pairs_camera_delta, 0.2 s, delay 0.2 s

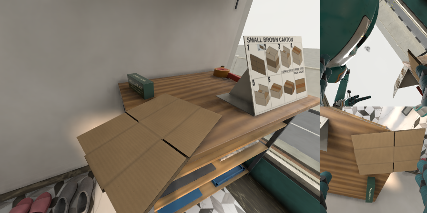R 154 -219 137, -13 76 64, -71 38 -59, 126, tips 0 -75 146, 12 74 147, -12 74 147. L -188 157 76, 100 6 -8, 5 32 95, 126, tips 0 75 145, 12 -74 147, -12 -74 146. Base. Head -3 32. Camera 258, 0 -85 -53

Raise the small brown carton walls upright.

R: position x=+0 y=+0 z=+0 index index_x=+0 index_y=+0 index_z=+0 middle middle_x=+0 middle_y=+0 middle_z=+0 | L: position x=-12 y=-8 z=+44 rotation rx=-18.2 ry=-14.7 rz=-19.4 thumb thumb_x=+0 thumb_y=+0 thumb_z=+0 index index_x=+0 index_y=+0 index_z=+0 middle middle_x=+0 middle_y=+0 middle_z=+0 | base forward=+0 left=+0 turn_left=+0.0
